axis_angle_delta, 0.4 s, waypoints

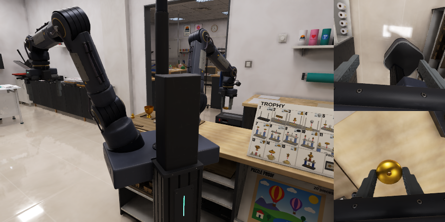R 221 -559 1036, 0 1 -100, -99 -15 0, 47. L 278 440 1184, 0 0 -100, 50 -86 0, 110. Base. Camera -768 320 1361, 88 -40 -27, -42 -91 0

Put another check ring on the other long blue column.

right position: -11.8 -8.2 4.9; rotation: -0.34 0.07 0.94 1.1; gripper: 3.7
left position: 0.0 0.0 0.0
base: 0.0 0.0 0.0
